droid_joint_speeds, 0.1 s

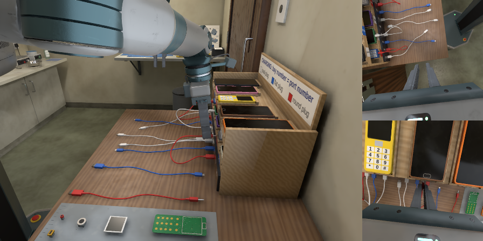R joints 87 31 -101 88 -102 75 -105, 699 -177 91, 15 -4 -99, -26 -97 0, 8. L joints 84 46 -79 100 96 -90 -51, 605 229 209, -5 -20 -98, -96 26 0, 24. Torso joints 752. Camera 524 -717 416, 16 88 -45, 98 -18 0

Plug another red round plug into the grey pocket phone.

[0.00, 0.00, 0.00, -0.02, 0.01, 0.00, -0.02, 1.00, 0.00, 0.00, 0.00, 0.00, 0.00, 0.00, 0.00, 0.81, 0.000]
